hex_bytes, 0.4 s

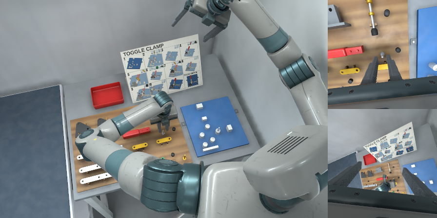R 93 735 777, -39 87 29, 88 45 -14, 128. L -17 1231 607, 0 100 0, 97 0 26, 26. Camera 1292, -1 86 51, 100 1 0

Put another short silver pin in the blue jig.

80080180080080080000080E80B90A7FD7F6803CB2
